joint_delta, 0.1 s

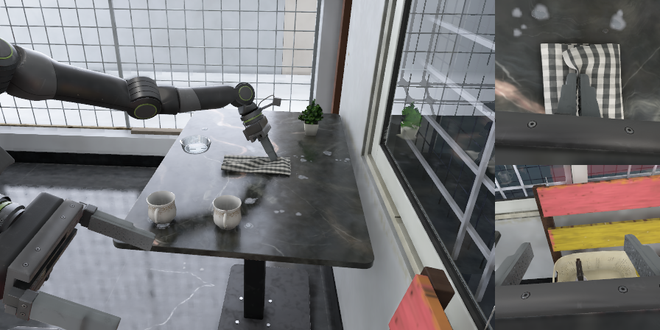R joints 30 29 140 17 -99 26, 547 -270 990, 93 0 -38, 0 -100 0, 110. L joints 50 43 27 56 -68 -38, 702 535 730, 48 -21 -85, -15 -98 15, 3. Torso joints 567. Camera 689 -575 1288, -5 88 -47, 100 6 1

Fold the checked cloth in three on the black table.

L500500500500500500517
